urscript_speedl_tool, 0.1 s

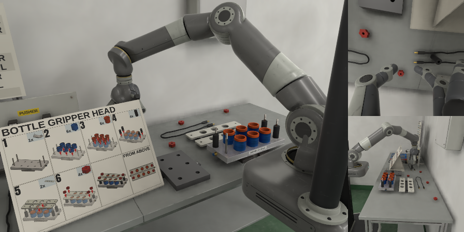R -202 400 980, -2 100 4, -84 0 -55, 42, tips 0 -34 176, 30 123 159, 0 31 178, -30 124 157. Base. Camera 524, -1 36 93, 100 4 0

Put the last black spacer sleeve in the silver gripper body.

speedl(in_tool([-0.001, 0.192, 0.057, 0.03, -0.02, -0.19]), a=5)
rq_move(186)
set_thumb([0.000, 0.000, 0.000])
set_index([0.000, 0.000, 0.000])
set_middle([0.000, 0.000, 0.000])
set_ring([0.000, 0.000, 0.000])
set_base([0.000, 0.000, 0.00])
